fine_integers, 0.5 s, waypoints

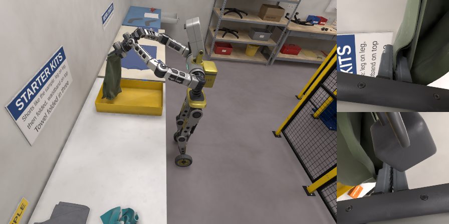R 679 -64 1333, 83 20 -52, 54 -7 84, 4. L 727 57 1313, 84 -2 -54, -54 7 -84, 4. Base. Camera 379 1373 2010, -8 -72 -68, -99 2 11
67852,-6375,133310,16346,16944,11159,382,72663,5671,131275,-15446,16740,-8617,363,0,0,0

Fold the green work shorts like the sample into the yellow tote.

67612,-6374,133471,16346,16944,11159,104,72387,5668,131507,-15428,16725,-8633,483,-31,0,0
